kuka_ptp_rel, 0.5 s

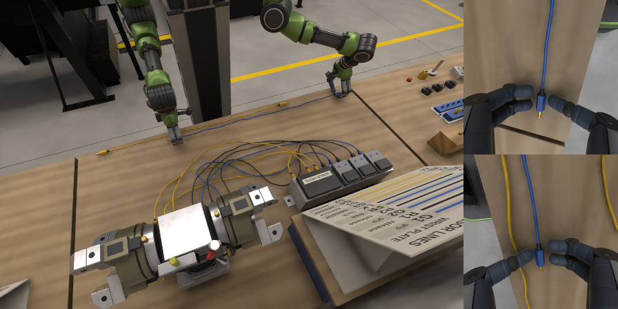R joints 1 -23 103 -1 -108 -1, 280 -225 3, 21 0 -98, 98 1 21, 20, tips 0 -18 128, 12 18 130, -12 19 131. L joints 53 -1 84 -22 -100 -54, 281 512 3, 21 0 -98, -98 1 -21, 20, tips 0 18 128, 12 -18 131, -12 -18 131. Torso joints 798. Base. Camera 853 -192 691, -52 18 -84, 34 94 -1

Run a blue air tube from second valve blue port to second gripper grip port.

R: PTP_REL {A1 -0.16, A2 0.30, A3 -0.54, A4 0.07, A5 0.21, A6 0.17}
R: GRIP(3.5)
R: SET_thumb({thumb_x 0.0, thumb_y 5.0, thumb_z -0.1})
R: SET_index({index_x 0.0, index_y -5.9, index_z 0.0})
R: SET_middle({middle_x 0.0, middle_y -5.3, middle_z 0.2})
L: PTP_REL {A1 -0.01, A2 0.10, A3 -0.38, A4 -0.01, A5 0.22, A6 0.11}
L: GRIP(3.4)
L: SET_thumb({thumb_x 0.0, thumb_y -4.6, thumb_z 0.3})
L: SET_index({index_x 0.0, index_y 6.5, index_z 0.0})
L: SET_middle({middle_x 0.0, middle_y 5.3, middle_z 0.0})
